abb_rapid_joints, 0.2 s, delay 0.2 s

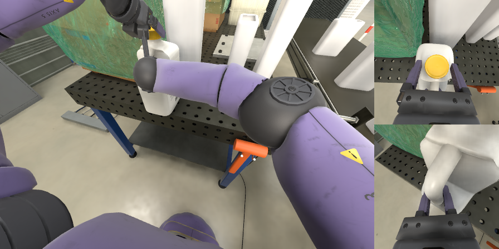R joints 105 -23 -101 58 -130 45 -111, 450 262 156, 69 52 -50, 61 -79 0, 24. L joints 131 59 -106 91 -99 60 34, 508 259 266, 78 -3 -62, -4 -100 -1, 59. Torso joints 312. Camera 126 27 378, 60 19 -77, 31 -95 0
T_ROB_R: MoveAbsJ [105.2,-23.1,-100.8,57.7,-130.0,45.0,-111.4], vmax, fine, tool0;
T_ROB_R: g_MoveTo 24.3;
T_ROB_L: MoveAbsJ [131.1,58.7,-105.8,91.5,-99.5,59.5,34.4], vmax, fine, tool0;
T_ROB_L: g_MoveTo 58.8;
Set_torso [312.0];

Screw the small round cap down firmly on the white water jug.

T_ROB_R: MoveAbsJ [105.1,-23.0,-100.8,57.9,-130.2,45.1,-111.0], vmax, fine, tool0;
T_ROB_R: g_MoveTo 0.0;
T_ROB_L: MoveAbsJ [132.3,39.8,-112.2,85.6,-114.4,84.3,79.4], vmax, fine, tool0;
Set_torso [312.9];
